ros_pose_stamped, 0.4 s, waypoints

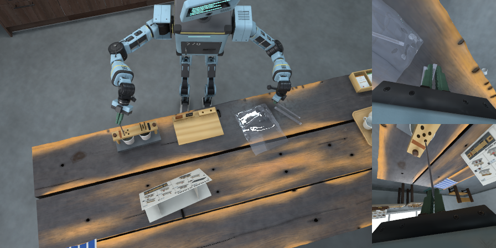R 673 -482 1120, 63 -30 -72, 43 90 -1, 5. L 363 538 808, 0 0 -100, -79 62 0, 9. Base. Camera 1390 -88 2741, -40 0 -92, -1 100 0
right_pose: {position: {x: 0.6726, y: -0.4825, z: 1.1202}, orientation: {x: 0.202, y: 0.904, z: -0.086, w: 0.367}}
right_gripper: {position: 0.0048}
left_pose: {position: {x: 0.3625, y: 0.5383, z: 0.8076}, orientation: {x: -0.436, y: 0.900, z: 0.001, w: 0.000}}
left_gripper: {position: 0.0087}
base: {forward: 0.0000, left: 0.0000, turn_left: 0.000}

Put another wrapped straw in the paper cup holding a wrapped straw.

right_pose: {position: {x: 0.6756, y: -0.4849, z: 1.1136}, orientation: {x: 0.203, y: 0.904, z: -0.086, w: 0.367}}
right_gripper: {position: 0.0000}
left_pose: {position: {x: 0.3625, y: 0.5382, z: 0.8075}, orientation: {x: -0.436, y: 0.900, z: 0.001, w: 0.001}}
left_gripper: {position: 0.0060}
